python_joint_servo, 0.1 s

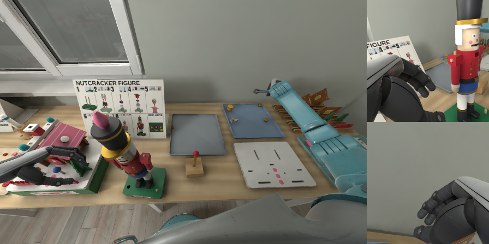R joints 31 53 -11 74 0 -52 59, 568 -661 145, 32 -37 -87, 57 -66 49, 12, tips 15 33 125, 24 60 125, 7 60 125. L joints -15 76 11 121 130 -51 -25, 337 239 203, -25 -62 -74, -75 61 -26, 36, tips 15 -22 124, 24 -72 125, 6 -72 126. Torso joints 350. Base. Head -16 48. Camera 129 -22 554, 64 -18 -74, -28 -96 0
right.servo_j([0.540, 0.922, -0.185, 1.299, 0.006, -0.911, 1.025])
right.gripper.move(0.012)
right.move_thumb(0.015, 0.033, 0.125)
right.move_index(0.024, 0.060, 0.125)
right.move_middle(0.007, 0.060, 0.125)
left.servo_j([-0.254, 1.320, 0.194, 2.110, 2.277, -0.897, -0.441])
left.gripper.move(0.036)
left.move_thumb(0.015, -0.022, 0.124)
left.move_index(0.024, -0.072, 0.125)
left.move_middle(0.006, -0.072, 0.126)
torso.move(0.350)
base.move(0.000, 0.000, 0.000)
head.move(-0.279, 0.839)

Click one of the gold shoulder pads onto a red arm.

right.servo_j([0.519, 0.909, -0.125, 1.332, 0.000, -0.922, 0.994])
left.servo_j([-0.316, 1.318, 0.347, 2.151, 2.280, -0.933, -0.370])
left.move_index(0.024, -0.073, 0.125)
torso.move(0.327)
